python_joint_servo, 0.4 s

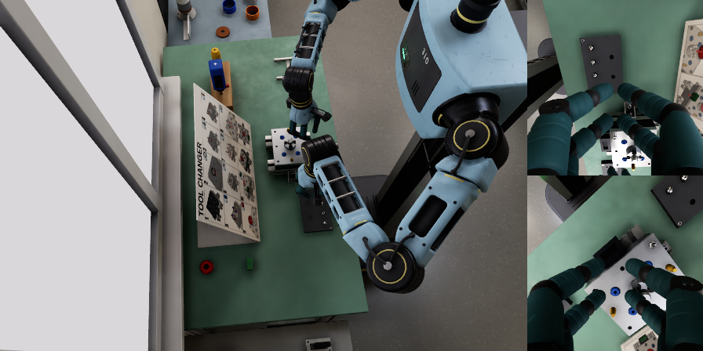R joints 39 37 -75 110 58 -81 17, 325 -67 977, -14 16 -98, 63 78 4, 19, tips 19 -18 131, 19 18 131, -19 18 131, -19 -18 131. L joints 56 50 -85 124 -121 85 71, 340 147 1034, 0 0 -100, 100 -7 0, 3, tips 19 10 131, 19 -10 131, -19 -9 131, -19 10 131. Torso joints 919. Base. Camera 482 577 2106, -1 -41 -91, -100 8 -2
right.servo_j([0.687, 0.641, -1.311, 1.920, 1.011, -1.417, 0.293])
right.gripper.move(0.019)
right.move_thumb(0.019, -0.018, 0.131)
right.move_index(0.019, 0.018, 0.131)
right.move_middle(-0.019, 0.018, 0.131)
right.move_ring(-0.019, -0.018, 0.131)
left.servo_j([0.971, 0.880, -1.486, 2.171, -2.103, 1.477, 1.235])
left.gripper.move(0.003)
left.move_thumb(0.019, 0.010, 0.131)
left.move_index(0.019, -0.010, 0.131)
left.move_middle(-0.019, -0.009, 0.131)
left.move_ring(-0.019, 0.010, 0.131)
torso.move(0.919)
base.move(0.000, 0.000, 0.000)

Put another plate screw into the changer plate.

right.servo_j([0.673, 0.900, -1.308, 2.032, 0.985, -1.360, 0.205])
right.move_thumb(0.019, -0.017, 0.131)
right.move_index(0.019, 0.017, 0.131)
left.servo_j([0.971, 0.879, -1.487, 2.170, -2.104, 1.478, 1.235])
left.move_thumb(0.019, 0.010, 0.130)
left.move_index(0.019, -0.009, 0.131)
